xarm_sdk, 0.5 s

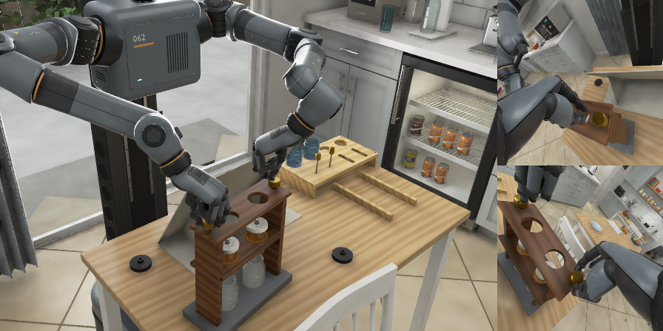R 592 -200 309, -1 -1 -100, 85 53 -1, 13, tips 16 26 123, 25 66 124, 6 45 64, -14 43 56. L 561 0 332, 0 0 -100, 62 79 0, 0, tips 13 -41 123, 24 -54 126, 6 -42 75, -13 -41 61. Base. Camera 1259 -703 937, -64 58 -51, 66 75 3
right.set_servo_cartesian([592.4, -200.1, 308.8, -179.5, 0.2, 121.9])
right.set_gripper_position(111)
right.move_thumb(16.2, 26.2, 123.0)
right.move_index(25.2, 65.5, 124.3)
right.move_middle(5.6, 44.9, 63.5)
right.move_ring(-13.6, 42.8, 56.2)
left.set_servo_cartesian([560.7, 0.2, 332.3, 179.9, -0.1, 141.8])
left.set_gripper_position(0)
left.move_thumb(12.6, -40.6, 123.5)
left.move_index(24.1, -54.4, 126.1)
left.move_middle(5.6, -42.3, 75.1)
left.move_ring(-13.3, -40.9, 61.1)
base.move(0.0, 0.0, 0.0)

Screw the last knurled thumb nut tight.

right.set_servo_cartesian([592.7, -199.9, 308.7, -179.4, 0.2, 121.9])
right.set_gripper_position(0)
right.move_thumb(18.6, 40.7, 119.3)
right.move_index(24.2, 50.7, 119.5)
right.move_middle(5.6, 45.0, 63.4)
right.move_ring(-13.5, 42.8, 56.1)
left.set_servo_cartesian([560.8, 0.3, 332.3, 179.9, -0.1, 141.8])
left.set_gripper_position(850)
left.move_thumb(16.8, 12.9, 122.1)
left.move_index(29.3, -106.5, 123.9)
left.move_middle(5.6, -105.7, 124.7)
left.move_ring(-13.3, -39.9, 66.1)
